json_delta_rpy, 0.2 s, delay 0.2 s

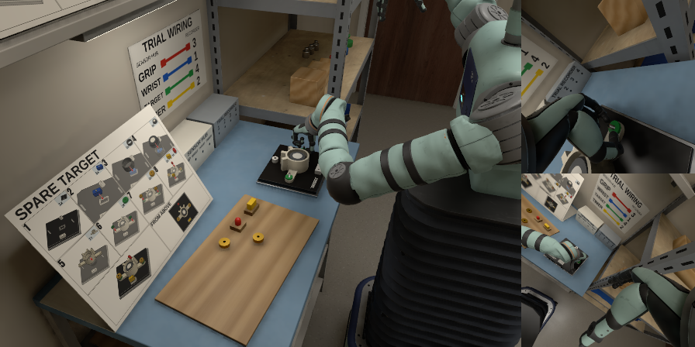R 267 -184 433, -34 7 -94, 92 -19 -34, 81, tips 13 -10 103, 18 89 104, 3 90 105. L 474 -97 33, 0 1 -100, -88 47 1, 11, tips 14 -22 91, 15 -54 92, 5 -38 54. Base. Camera 274 894 712, 26 -75 -61, -95 -32 0

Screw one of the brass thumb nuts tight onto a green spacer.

{"right": {"position": {"x": 0.1, "y": -0.3, "z": -0.1}}, "left": {"position": {"x": 0.9, "y": 14.6, "z": 22.7}, "rotation": {"roll": 0.0, "pitch": 0.0, "yaw": 0.5}, "grip": 0.34, "thumb": {"thumb_x": 0.2, "thumb_y": 1.0, "thumb_z": 0.0}, "index": {"index_x": -0.6, "index_y": -2.1, "index_z": -0.5}, "middle": {"middle_x": 0.0, "middle_y": 0.0, "middle_z": 2.2}}}
